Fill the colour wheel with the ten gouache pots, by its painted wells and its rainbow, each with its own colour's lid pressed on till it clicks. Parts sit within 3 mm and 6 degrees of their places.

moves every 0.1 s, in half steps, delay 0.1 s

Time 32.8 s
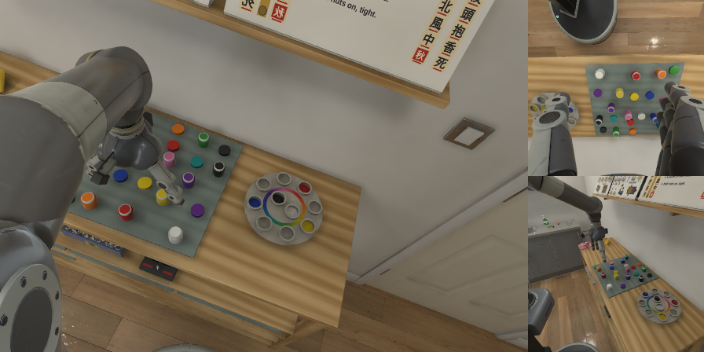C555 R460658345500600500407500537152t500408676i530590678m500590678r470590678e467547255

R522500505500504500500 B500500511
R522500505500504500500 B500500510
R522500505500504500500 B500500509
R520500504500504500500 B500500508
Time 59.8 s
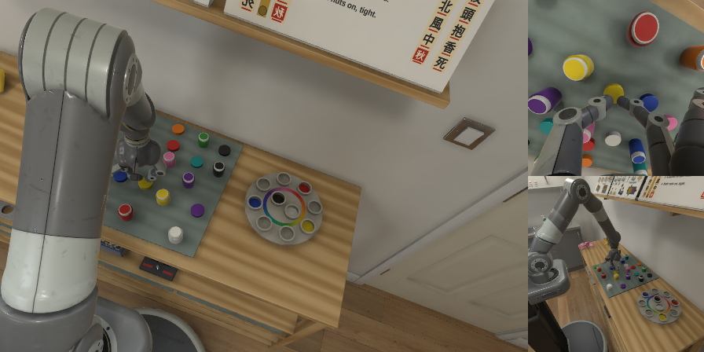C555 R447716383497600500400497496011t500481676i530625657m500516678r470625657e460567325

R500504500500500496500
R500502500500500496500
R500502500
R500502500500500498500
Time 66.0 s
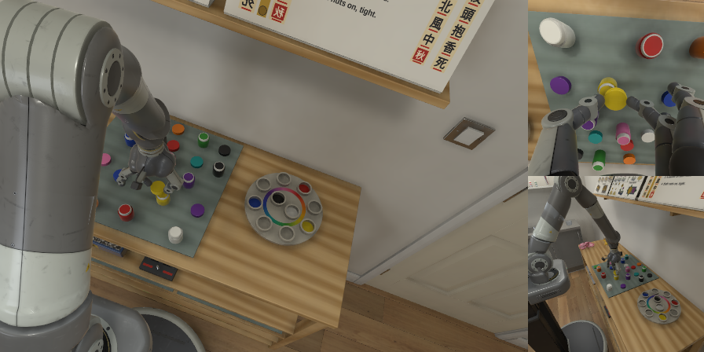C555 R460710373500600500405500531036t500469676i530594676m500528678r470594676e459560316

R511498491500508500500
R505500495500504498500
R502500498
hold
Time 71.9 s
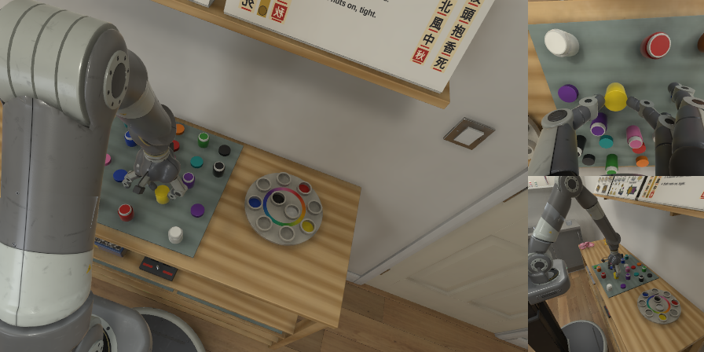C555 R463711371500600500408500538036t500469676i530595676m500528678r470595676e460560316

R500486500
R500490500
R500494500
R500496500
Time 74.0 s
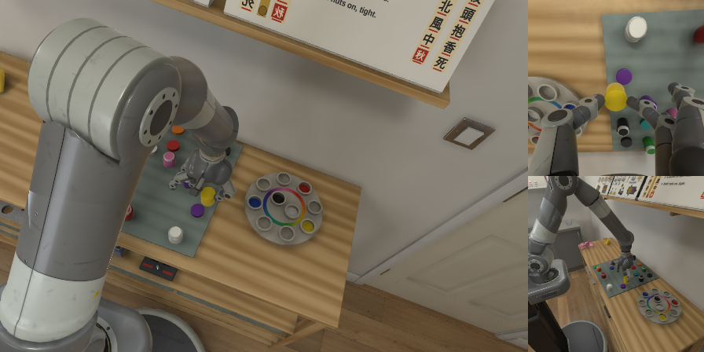C555 R499701366500600500408500538036t500469676i530595676m500528678r470595676e475557307

R586500488
R586500488500500498500e530514502
R584500488
R584498490
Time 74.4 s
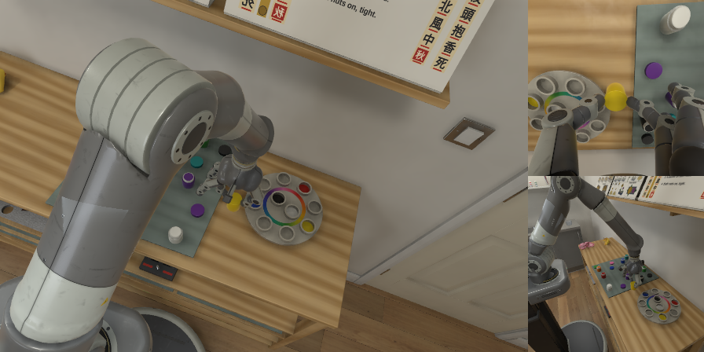C555 R518701364500600500408500538036t500469676i530595676m500528678r470595676e483560306

R586500488
R588500491
R586500490
R584498490
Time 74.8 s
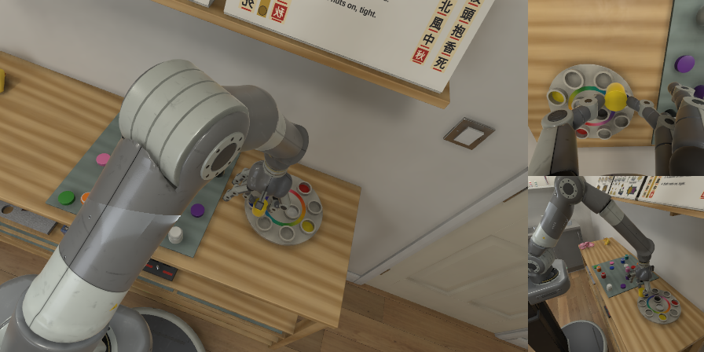C555 R537701362500600500408500538036t500469676i530595676m500528678r470595676e492564306

R584498490
R584500490
R586500488
R584502488
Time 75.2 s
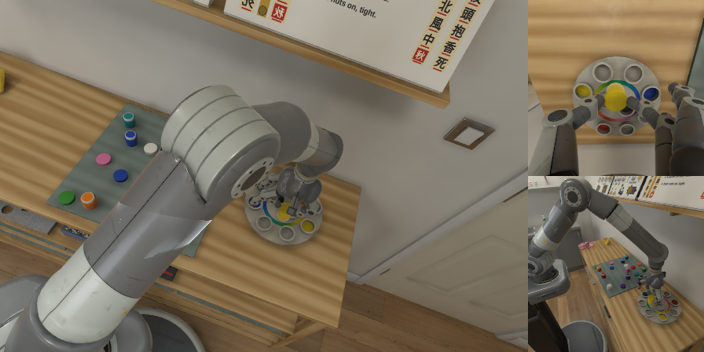C555 R556701360500600500408500538036t500469676i530595676m500528678r470595676e501570305

R576504489
R563510492
R541522493
R521530496
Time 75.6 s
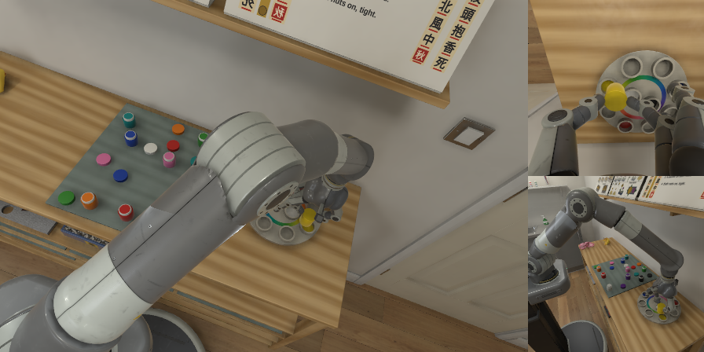C555 R573702357500600500408500538036t500469676i530595676m500528678r470595676e510578305

R506526499
R500516500
R500508500
hold
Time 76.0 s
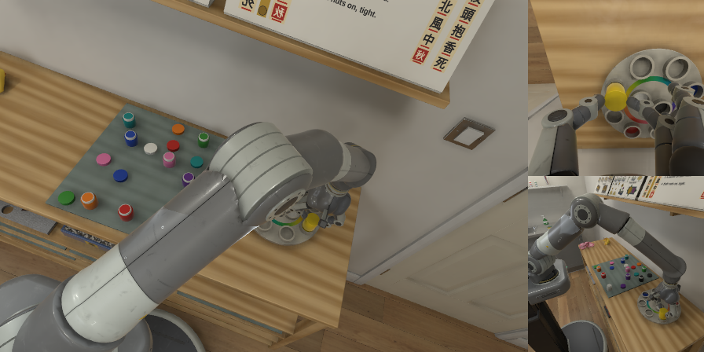C555 R576708357500600500408501538036t500469676i530595676m500528678r470595676e513581306

hold
hold
R500500502502500502500
hold
R502502500502500502500
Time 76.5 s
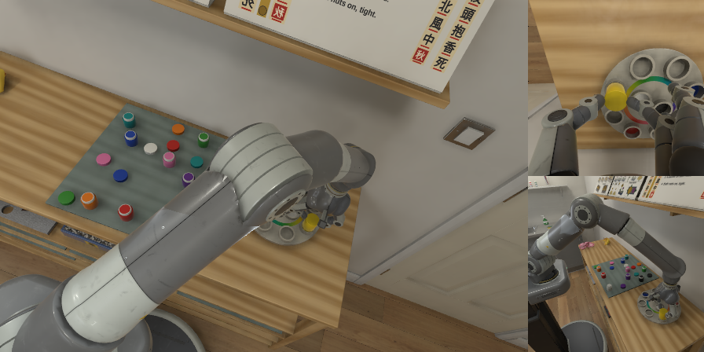C555 R576708357500600500408500538036t500469676i530595676m500528678r470595676e514582306

R500504500502500502500
R500506500
R500506500
R500506500
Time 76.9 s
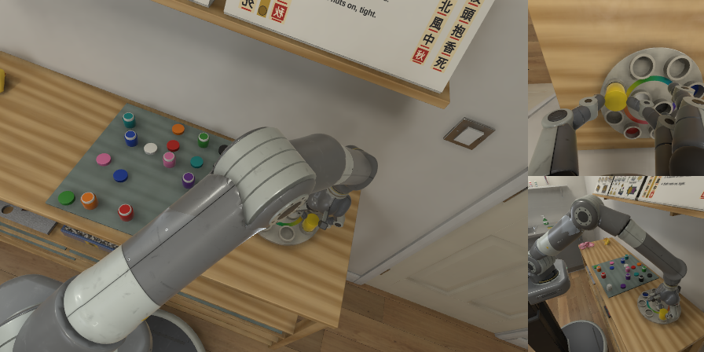C555 R576709357499600501408498538036t500469676i530595676m500528678r470595676e515583305

R498508500
R498510500
R500510500
R500508500
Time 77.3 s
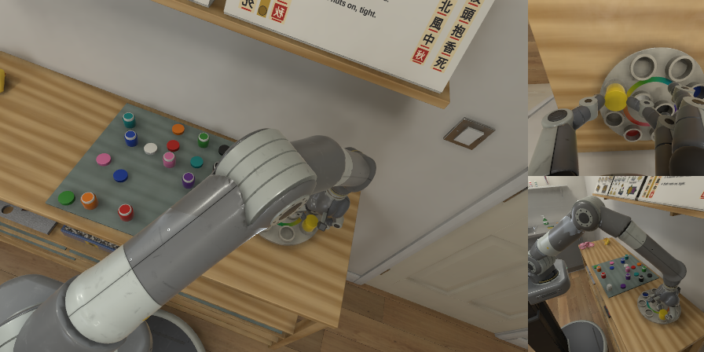C555 R576711357499600501408498538036t500469676i530595676m500528678r470595676e515584305

R500506500
R500504500
R500502500
hold
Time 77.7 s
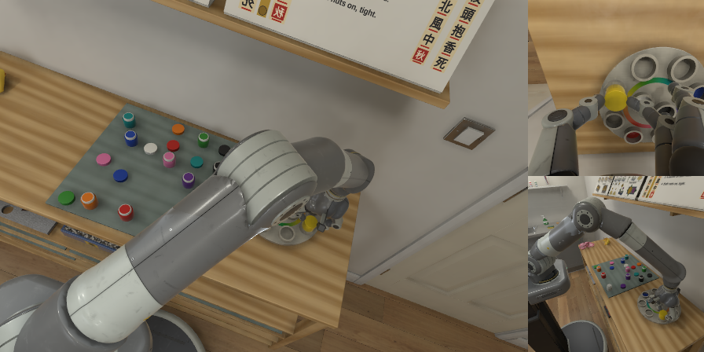C555 R576713357499600501408498538036t500469676i530595676m500528678r470595676e516584306

hold
R500502500
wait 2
Rt500506499m500491498
Rt500501500m500499500
Rt500498500m500501500
Rt500497500m500502500
Rt500496500m500503500
Rt500494500i500509496m500506500r500509496
Ri500517491m500506500r500517491
Ri500517490m500504500r500517490
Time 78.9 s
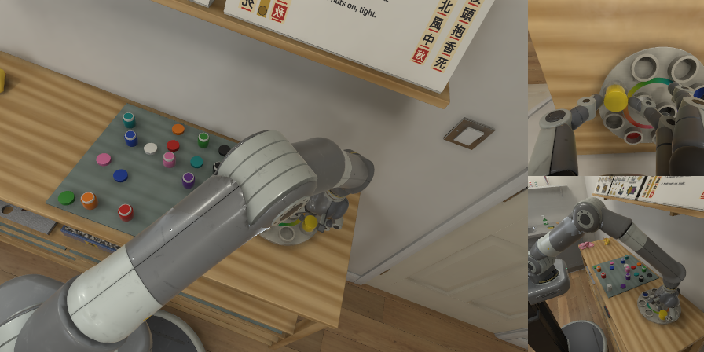C555 R576713357499600501408498538045t500465676i530596676m500532678r470596675e516585306

Ri500516489r500516489
Ri500514489r500514489
Ri500511492r500511492
Ri500507494r500507494
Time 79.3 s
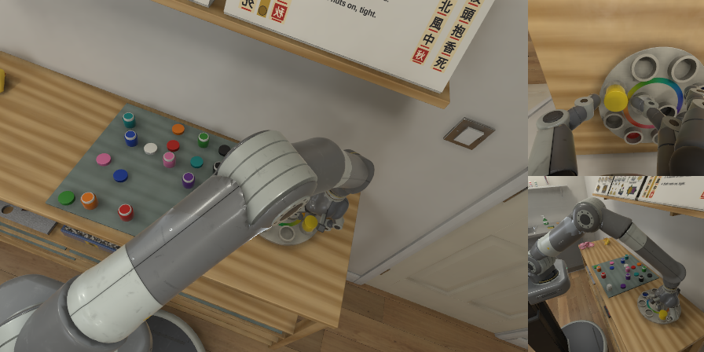C555 R576713357499600501408498538052t500461676i530617663m500536678r470617663e516585306

hold
hold
R500492500i500505496r500505496
R498482500i500505496r500505496
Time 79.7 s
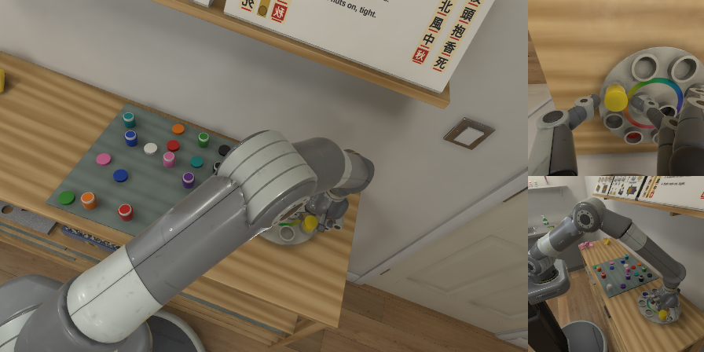C555 R576713357499600501408498538052t500461676i530620661m500536678r470620661e516585306

R496466500
R492456499
R468460502
R437472504
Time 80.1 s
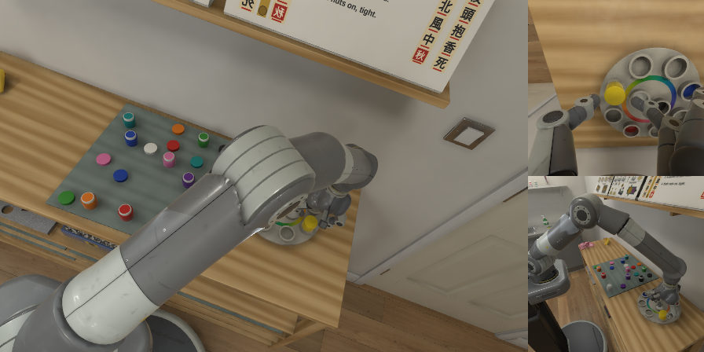C555 R575706357499600501408498538052t500461676i530624658m500536678r470624657e513581304

R411488505500504500500e449454504
R399498506500508500500
R393500505498510502500
R393498505498510502500
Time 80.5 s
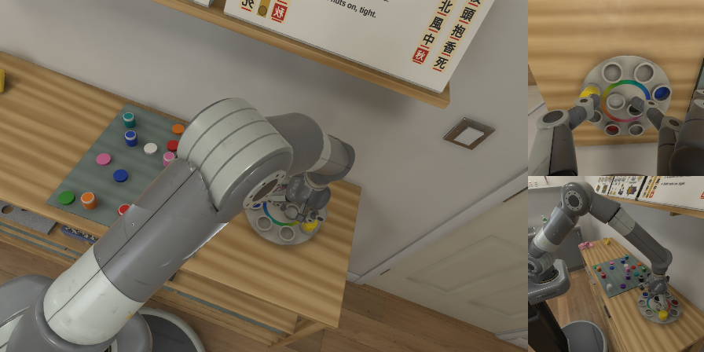C555 R557703358499600502409499541052t500461676i530624657m500536678r470625657e503570304

R393498505500510500500
R395498505500510500500
R393500505498510502500
R393500505498510502500
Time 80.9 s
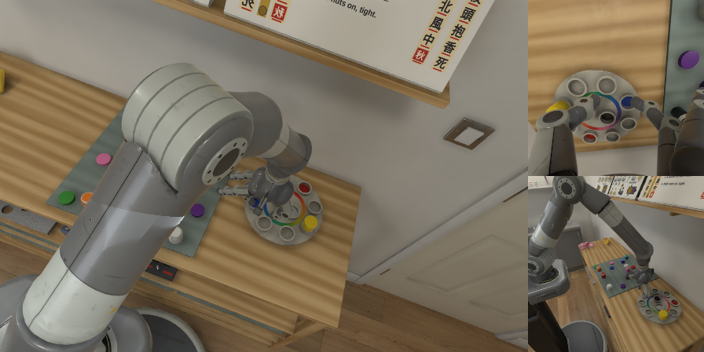C555 R533703359500600502412499548052t500461676i530624657m500536678r470625657e491562304

R393500505500510502500
R393498505500510500500
R393498503498510500500
R393498503498510502500
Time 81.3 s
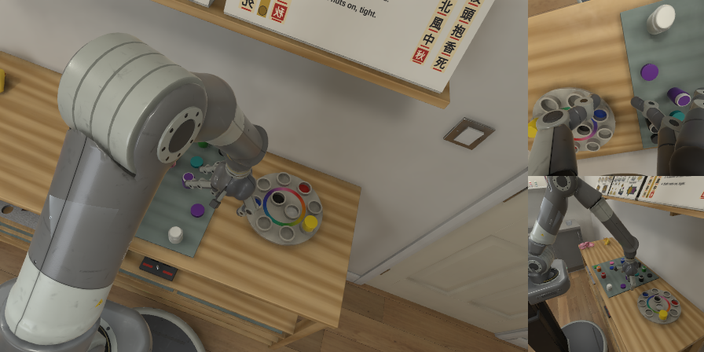C555 R510703360500600501417499555052t500461676i530624657m500536678r470625657e478557305

R393500503500510502500
R395500503500510500500
R393500505500510500500
R390500507500510502500
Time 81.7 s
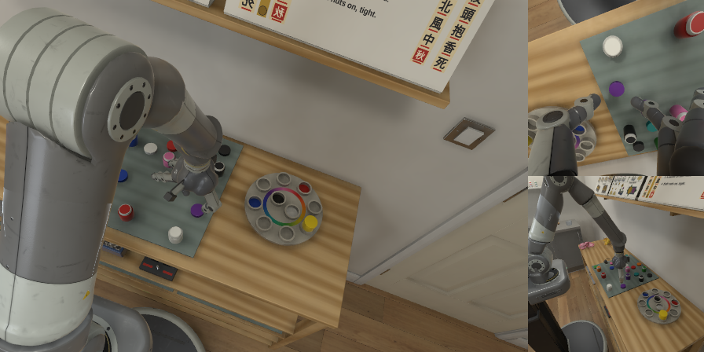C555 R486702361500600501422500562052t500461676i530624657m500536678r470625657e467554305

R393500505500510502500
R395500503500510500500e445496503
R393502501500510500500
R393500503500510500500
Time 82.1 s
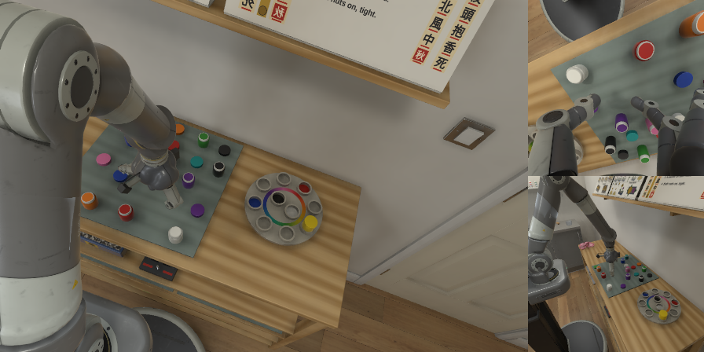C555 R462702362500600501427500568052t500461676i530624657m500536678r470625657e455552305

R395500505500510502500
R395500505500510502500
R393500505498510500500
R391500503498510500500
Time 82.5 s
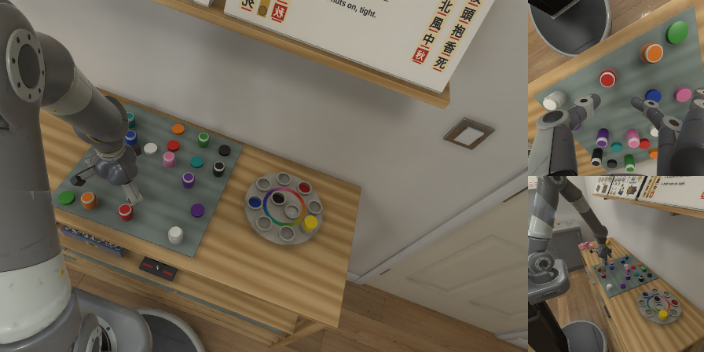C555 R438703363501600500433500574052t500461676i530625657m500536678r470625657e444552306

R393500505500510502500
R395500505500508502500
R395502505
R399506504
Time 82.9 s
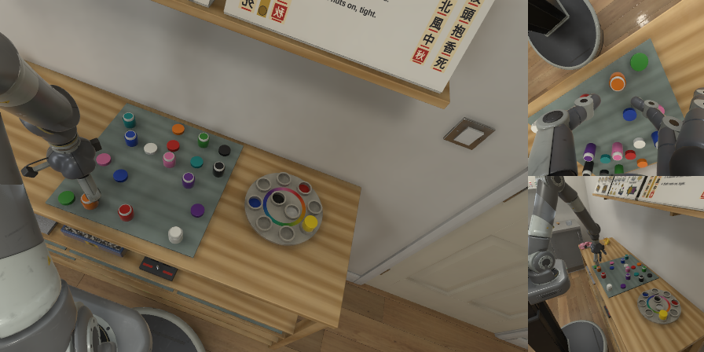C555 R414703363501600499439501579052t500461676i530624657m500536678r470625657e433555307

R425530503
R457552503
R484558502
R496550502
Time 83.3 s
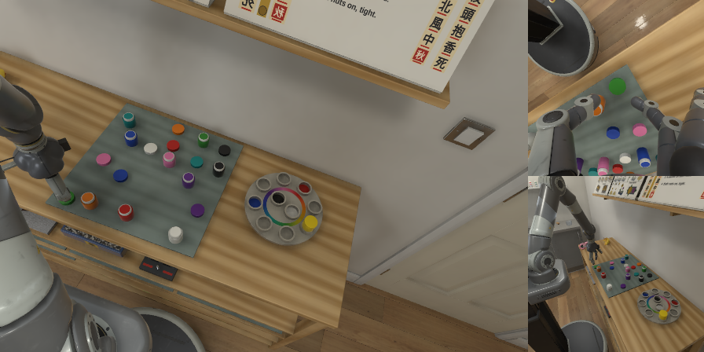C555 R397709364501600499439502579052t500461676i530625657m500536678r470625657e423560312

R502536498
R502522498
R502512500
hold
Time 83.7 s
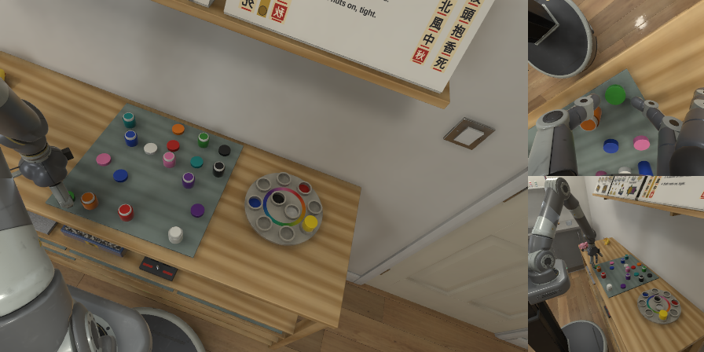C555 R397718364501600499439501579052t500461676i530625657m500536678r470625657e421565317

hold
hold
hold
R500502500504500497500
R500506498507500493500
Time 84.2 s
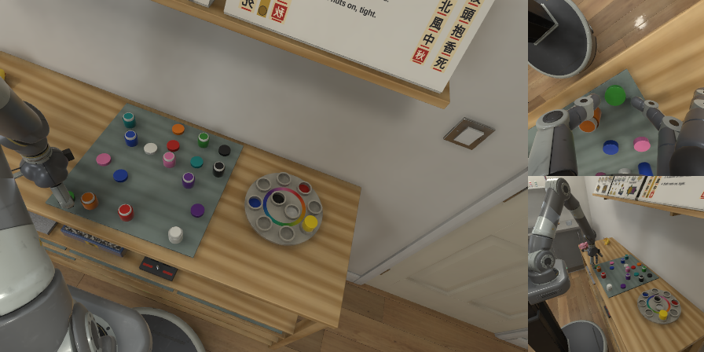C555 R397718364500600499439501579052t500461676i530625657m500536678r470625657e421565318

R498510498507500491500
R500514500505500493500
R502514500503500494500
R502512500502500496500
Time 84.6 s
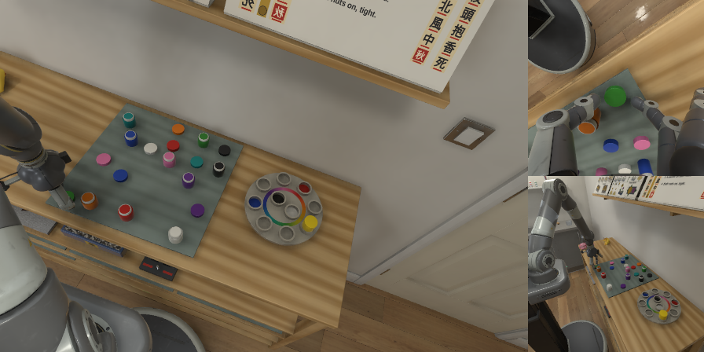C555 R397720364506600504439501579052t500461676i530625657m500536678r470625657e415566316

R500508500
R500506500
hold
hold
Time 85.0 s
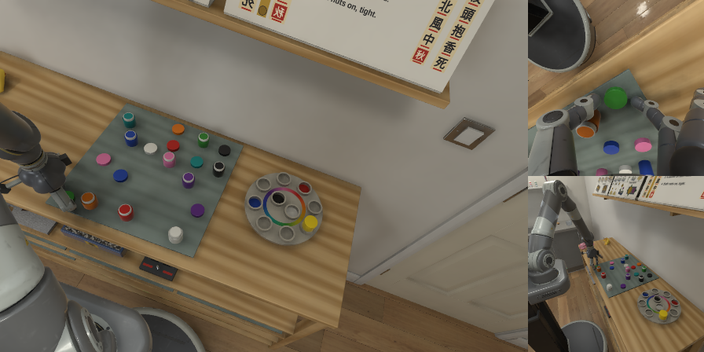C555 R397722364507600505439501579052t500461676i530625657m500536678r470625657e413568316

Rt500505500m500496500
Rm500495500
Rt500505500
Rt500505500m500495500
Rt500505500m500495500
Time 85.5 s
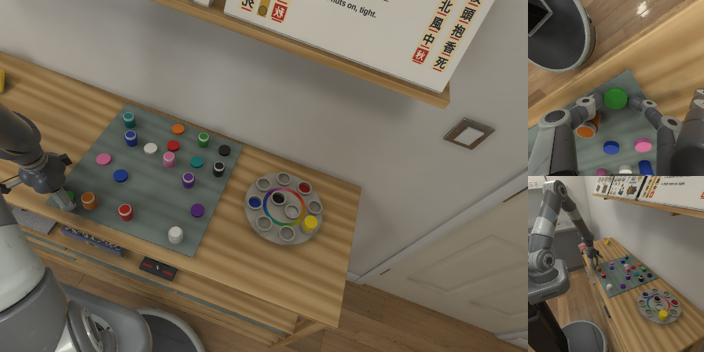C555 R397722364507600505439501579044t500465676i530625657m500532678r470625657e413568316

Rt500505500
Rt500502500m500499500
Rt500503499i500499500m500496499r500499501
Rt500506498i500496504m500491497r500496504
Ri500493506r500492507
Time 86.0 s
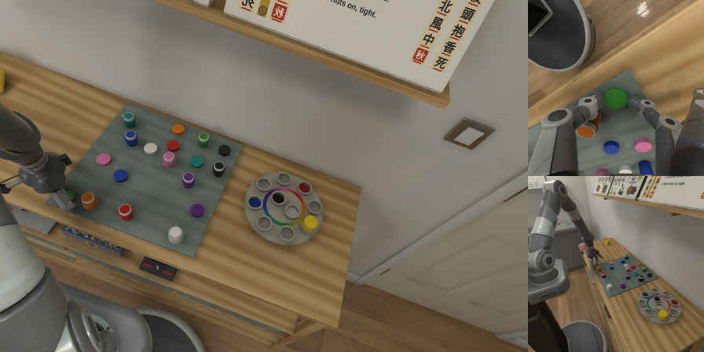C555 R397722364507600505439501579038t500468676i530623658m500529678r470624657e413568316

Ri500492506m500491498r500491507
R500498500i500492506r500492506
R500496500i500492506r500492506
R500492500t500506499i500492505r500492505
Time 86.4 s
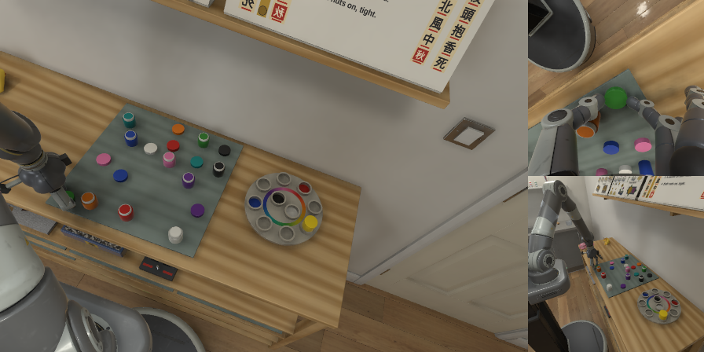C555 R397722364507600505439501579036t500469676i530615665m500528678r470614666e413568316

R500482500i500492505r500492505
R500474500i500492505r500493504
R500464498i500492505r500493504
R502458500i500492505r500493504e509476473
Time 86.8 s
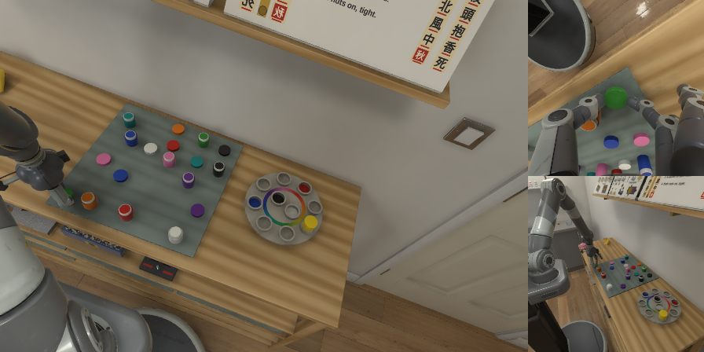C555 R397718364507600505439501579036t500469676i530605671m500528678r470605671e414565314

R507452505
R517454512i500496502r500496502
R539472527
R557490541
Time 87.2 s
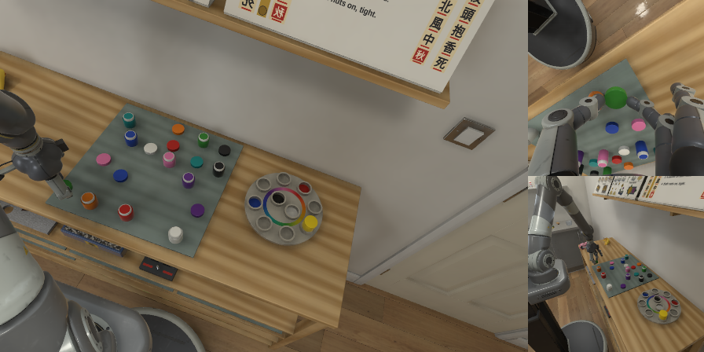C555 R400708366507600505439500579036t500469676i530598675m500528678r470599675e418560309

R566500550500494500500i500499500r500498501
R570500551500486500500
R571500549500484500500
R569500549500484500500i500498501r500498500
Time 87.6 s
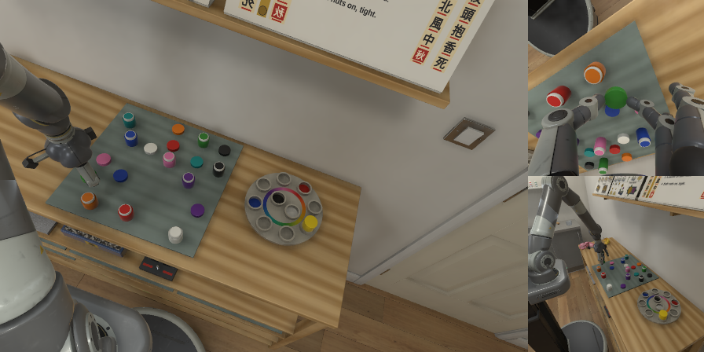C555 R414707377507600505434501575036t500469676i530596676m500528678r470597676e426561314

R571500549500484500500
R570500551502484500500
R573500549502484500500
R573500549502482500500
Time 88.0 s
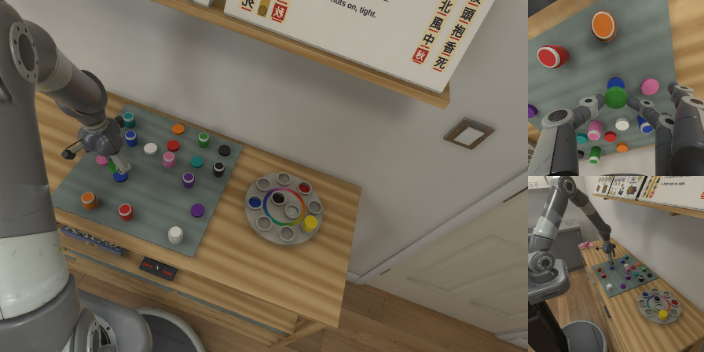C555 R430708388506600506425500566036t500469676i530595677m500528678r470595676e435563320

R568500551500482500500
R569500549500484498500
R568500551502484498500
R571500549502484500500
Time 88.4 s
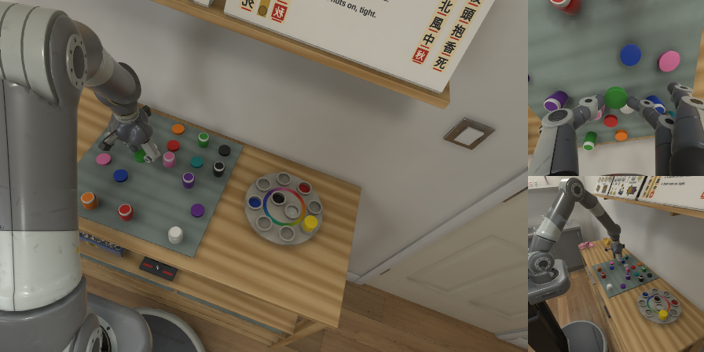C555 R445708399506600507417501555036t500469676i530594677m500528678r470595676e445567326

R571500549500484500500
R569500549500484500500
R571500549502484500500
R571500549502484500500
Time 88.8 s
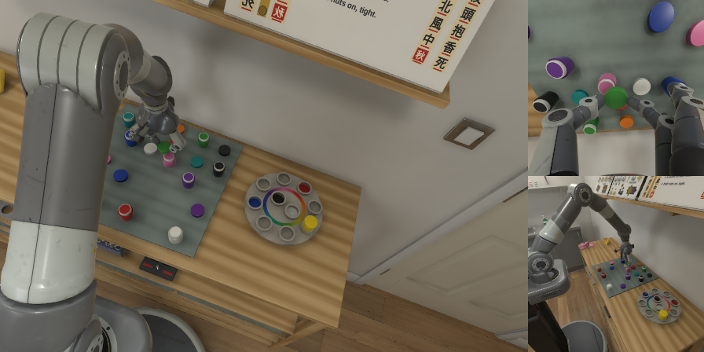C555 R461708411504600507410501544036t500469676i530594677m500528678r470595676e456572331

R571500549500484500500
R565500546500484500500
R557500541502488500500
R554500537502494500500
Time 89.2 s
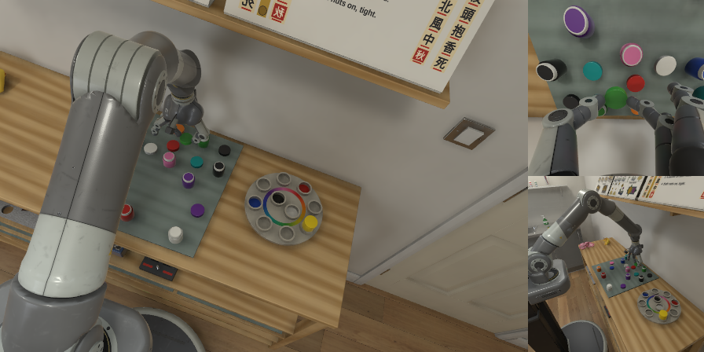C555 R476708421503600508405500532036t500469676i530594677m500528678r470595676e466580335

R546500532
R537502529
R528504521502500498500
R520508515
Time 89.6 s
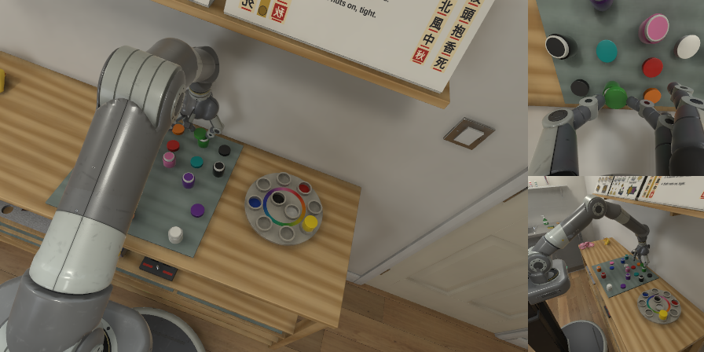C555 R485708428503600508405500531036t500469676i530594677m500528678r470595676e471586339

R509512507
R502510502500500500500
R500504500
hold
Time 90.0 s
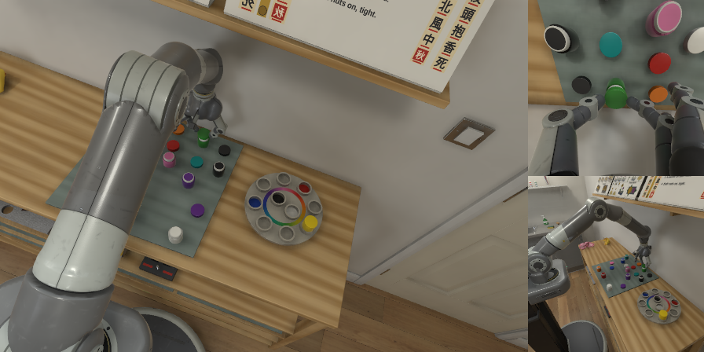C555 R487710429503600508405500531036t500469676i530594677m500528678r470595676e472589340

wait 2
R500502500
R500506500
R500508500
R500508500
